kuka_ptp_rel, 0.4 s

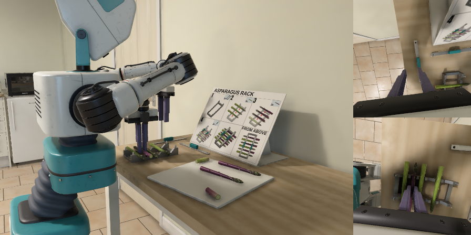R joints 109 -13 -102 88 -70 75 6, 319 141 34, 0 0 -100, 100 1 0, 11. L joints 102 50 -90 79 96 -101 -147, 523 340 111, 0 0 -100, 7 -100 -1, 39. Torso joints 306. Base. Camera -143 -948 376, 49 85 -18, 87 -50 0

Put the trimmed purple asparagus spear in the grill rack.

R: GRIP(25.8)
L: PTP_REL {A1 -0.02, A2 -0.03, A3 -0.01, A4 -0.08, A5 0.00, A6 0.01, A7 -0.04}
